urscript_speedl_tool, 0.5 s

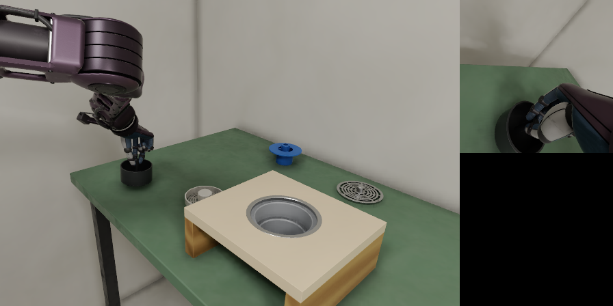R -229 372 795, 0 100 0, 29 0 96, 4, tips 13 30 104, 20 45 105, 6 49 106, -8 34 54, -18 33 49. Base. Camera 437, 1 40 92, 100 -3 0

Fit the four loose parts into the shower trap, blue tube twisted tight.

speedl(in_tool([-0.107, -0.046, -0.158, 0.01, -0.01, 0.41]), a=5)
rq_move(254)
set_thumb([0.000, 0.003, -0.001])
set_index([0.000, -0.002, -0.001])
set_middle([-0.001, -0.002, 0.000])
set_ring([0.000, 0.000, -0.007])
set_little([0.001, 0.002, -0.006])
set_base([0.000, 0.000, 0.000])
